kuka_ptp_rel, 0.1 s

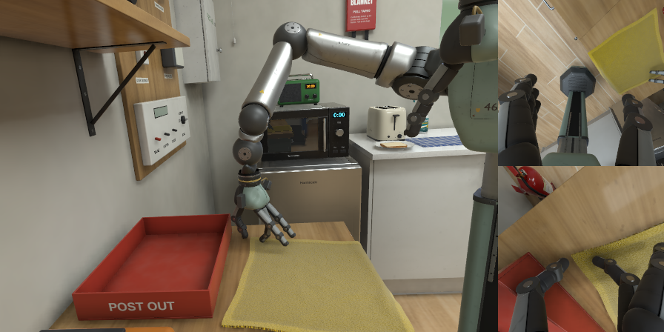R joints -50 127 11 100 -43 15 19, 470 -484 20, 0 0 -100, -30 95 0, 36, tips 0 -28 145, 23 102 129, 0 25 147, -23 102 129. L joints 139 5 -114 92 -69 49 -94, 485 -16 336, 0 0 -100, 0 -100 0, 126, tips 0 76 145, 23 -74 147, 0 -74 147, -23 -74 147. Torso joints 773. Camera 970 87 414, -64 -73 -26, -74 67 -7

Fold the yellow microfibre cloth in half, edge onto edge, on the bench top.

R: GRIP(34.4)
R: SET_thumb({thumb_x 0.0, thumb_y 2.3, thumb_z -0.3})
R: SET_middle({middle_x 0.0, middle_y -1.3, middle_z -1.1})
